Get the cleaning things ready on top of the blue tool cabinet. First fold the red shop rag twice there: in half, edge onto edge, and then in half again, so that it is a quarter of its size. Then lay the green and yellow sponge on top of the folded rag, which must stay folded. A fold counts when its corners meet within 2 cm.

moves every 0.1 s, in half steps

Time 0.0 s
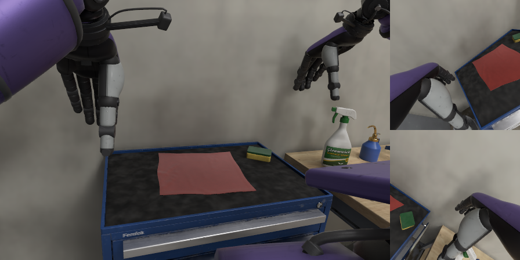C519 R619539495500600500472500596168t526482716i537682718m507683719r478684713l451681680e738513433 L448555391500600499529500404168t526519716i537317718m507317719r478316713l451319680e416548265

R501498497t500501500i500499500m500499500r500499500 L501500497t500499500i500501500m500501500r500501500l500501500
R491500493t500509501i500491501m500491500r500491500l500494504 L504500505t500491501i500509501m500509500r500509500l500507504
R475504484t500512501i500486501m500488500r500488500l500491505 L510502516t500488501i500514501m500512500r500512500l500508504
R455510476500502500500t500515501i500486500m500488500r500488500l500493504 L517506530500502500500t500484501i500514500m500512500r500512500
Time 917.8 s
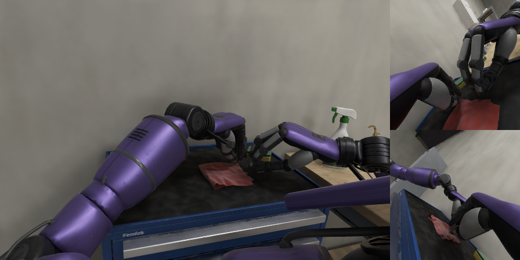C519 R554595433432568527435427521000t525572717i537592719m507592719r478592713l452596691e742605419 L542599460531588535448546428000t526428717i537408720m507409719r478408713l452404691e440596317

R506486494499500503500
R503506497500500500500
Re497496503
hold
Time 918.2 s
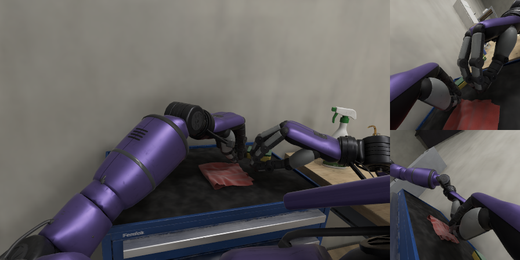C519 R555593433432568528436426521000t525572717i537592719m507592719r478592713l452596691e743605419 L541599460531588535448547428000t526428717i537408720m507409719r478408713l452404691e440595317

R505500509500502500500
hold
hold
R504500499
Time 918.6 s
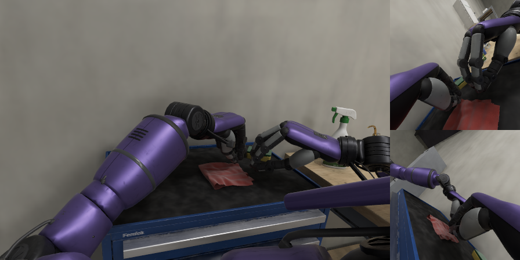C519 R555593434432568528436427522000t525572717i537592719m507592719r478592713l452596691e743604419 L542599460531588535448546428000t526428717i537408720m507409719r478408713l452404691e440595317

hold
hold
hold
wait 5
R501496497e494510494 L501496497
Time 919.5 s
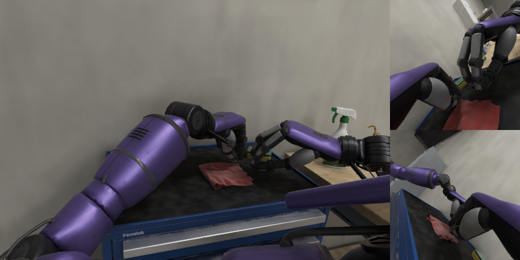C519 R555593434432568528436426522000t525572717i537592719m507592719r478592713l452596691e743604419 L542599460531588535448546428000t526428717i537408720m507409719r478408713l452404691e440595317

R501484497e491510486 L501484497e516500515
R501500497500500500500 L503498497e509506514
Ri500498500
hold
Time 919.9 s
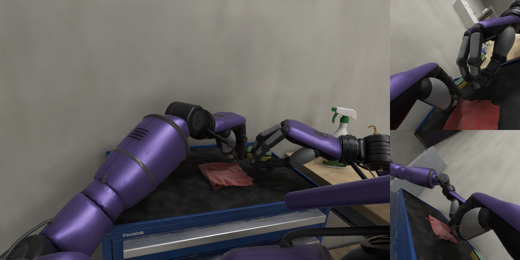C519 R556592435432568529436426521000t525572717i537592720m507592719r478592713l452596691e743604419 L542599460531588535449547428000t526428717i537408720m507409719r478408713l452404691e440595317

hold
Ri500498499
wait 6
R501500496t501503500i499497499
hold
R498498494499498498500
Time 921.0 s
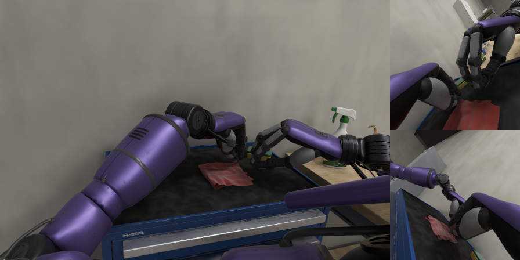C519 R556592435432568529436426521000t525572718i536592720m507592719r478592713l452596691e743605419 L542599460531588535448546428000t526428717i537408720m507409719r478408713l452404691e440595317

R497498492i500497499
R495492493499498498500t501501499i500498499
R494492489501498496500e493472515
R494490489501498496500t501502499e490464521
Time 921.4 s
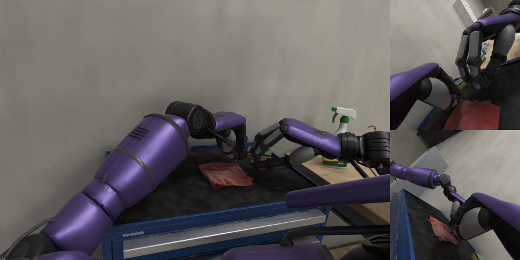C519 R555591433433569528434428520000t525572717i537592719m507592719r478592713l452596691e742601421 L542598460531588535448546428000t526428717i537408720m507409719r478408713l452404691e440595317

R492490490500498494500
R492492490497498492500
R491488488500496494500e489456523
R495490487499496492500e492448524
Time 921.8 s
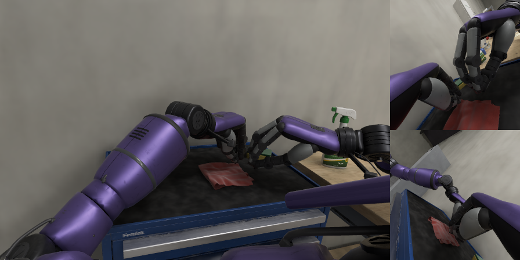C519 R553589431436572526430431519000t525572717i537592720m507592719r478592713l452596691e739594425 L542599460531588535448546428000t526428717i537408720m507409719r478408713l452404691e440595317

R496488489499498492500e489448523
R493488488498496490500e490442525
R495490487500496489500e487440524
R498490488500498489500e489436523
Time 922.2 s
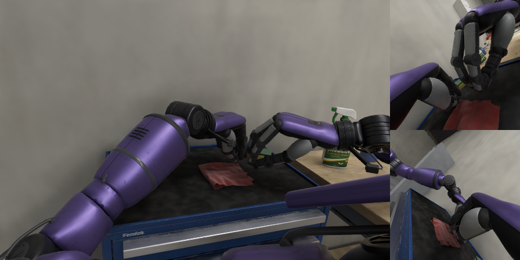C519 R552588429441577525425437519000t525572717i537592720m507592719r478592713l452596691e737582430 L542599460531589535448546428000t526428717i537408720m507409719r478408713l452404691e440595317

R500488489500498489500e489436521
R501488491502498487500e488434519
R502490493501498485500e490430519
R504490492500498487500e488430515
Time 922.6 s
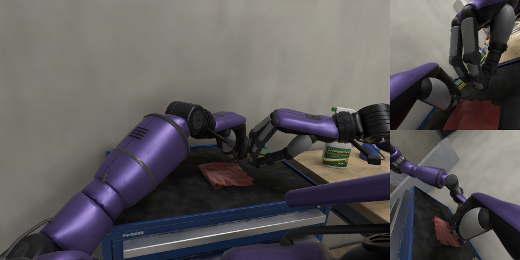C519 R553586428448582525419444517000t525572717i537592720m507592719r478592713l452596691e734569435 L542598460531588535448546428000t526428717i537408720m507409719r478408713l452404691e440595317

R508492493500500487500e492430514
R511492494502500487500e493432511
R511490494501500485500e491432510
R511490496501502485500e490434508
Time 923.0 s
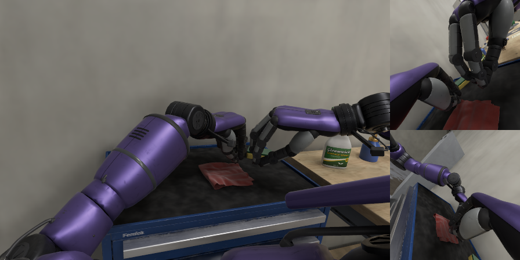C519 R555585428457586526414452518000t525572717i537592720m507592719r478592713l452596691e733554437 L542599460531588535448546428000t526428717i537408720m507409719r478408713l452404691e440595317

R512490498502502487500e493436505
R513490500502502487500e492440503
R515492501502502487500e492446501
R515494501502504487500e494446500
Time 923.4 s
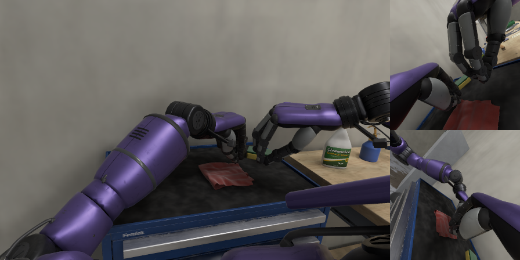C519 R559584428465590527411459519000t525572717i537592720m507592719r478592713l452596691e731541438 L542599460531589535448546428000t526428717i537408720m507409719r478408713l452404691e440595317

R513492502502504489500e491454499
R515490501503502490500e492458496
R515492501501502491500e497462497 Le509504512
R514492503501504491500e495466498
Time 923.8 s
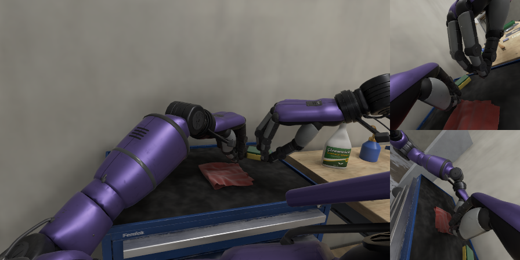C519 R562583429471591529409464520000t525572717i537592720m507592719r478592713l452596691e731530437 L542598460531588535448546428000t526428717i537408720m507409719r478408713l452404691e440595317

R511494500e497474497
R508494499502502493500 L499498498
R509494501
R506494500501502496500
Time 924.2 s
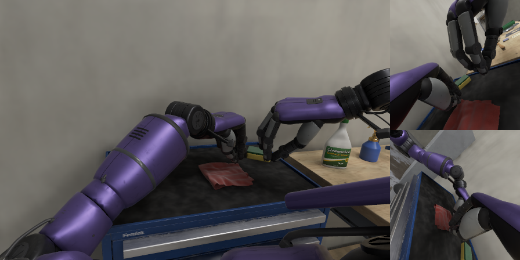C519 R564582430475592530408468522000t525572717i537592720m507592719r478592713l452596691e730524436 L542599460531588535448546428000t526428717i537408720m507409719r478408713l452404691e440595317

hold
R501498497
hold
hold
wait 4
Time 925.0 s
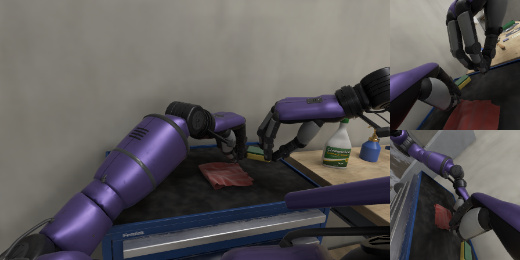C519 R565582430477592530407469522000t525572717i537592720m507592719r478592713l452596691e730523436 L542599460531588535448546428000t526428717i537408720m507409719r478408713l452404691e440595317

hold
R497500497508498497500 L501498497500502500500
R495502498514496493500 L501498497499504498500
R490504497519494487500 L501500497499506498500
R487508498522492485500 L499500498499506496500
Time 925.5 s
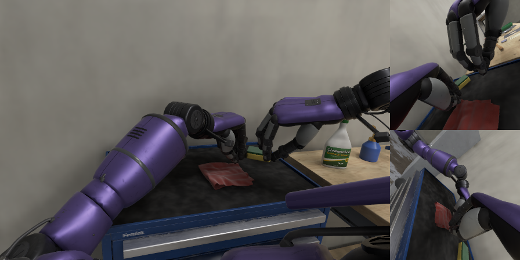C519 R564583431480591538405472517000t525572717i537592720m507592719r478592713l452596691e726520436 L542599460532588534447546429000t526428717i537408720m507409719r478408713l452404691e440595317

R485514499522492485500 L502500499497506497500
R483518500522492485500 L502500499497506497500
R484518502524492485500 L504500499499508496500
R483522500524492485500e451486499 L501500497499508496500
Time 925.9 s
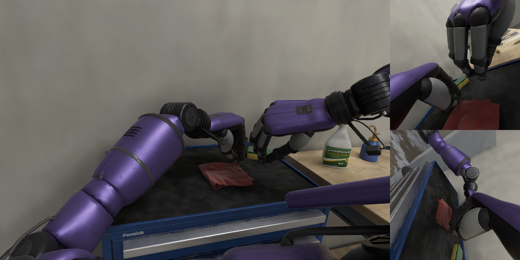C519 R561586433488585552402481508000t525572717i537592720m507592719r478592713l452596691e716515436 L542599460536588530444547432000t526428717i537408720m507409719r478408713l452404691e441595319

R482526498524492485500 L501500497499506498500
R482528502522490485500 L502500499497506499500
R482534502520492486500 L502502499497506497500
R481534505517494489500 L500500500499506496500
